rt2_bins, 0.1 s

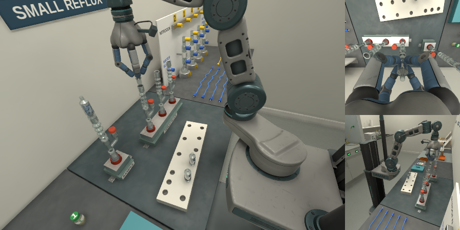R 559 -12 366, 0 0 -100, 70 71 0, 19, tips 0 -19 157, 20 0 157, 0 19 158, -19 0 157. Base. Camera 193 390 604, 38 -65 -66, -89 -45 -7

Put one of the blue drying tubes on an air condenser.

0 128 128 126 128 128 128 249 128 128 128 128 128 128 128 128 128 128 128 128 128 128 128
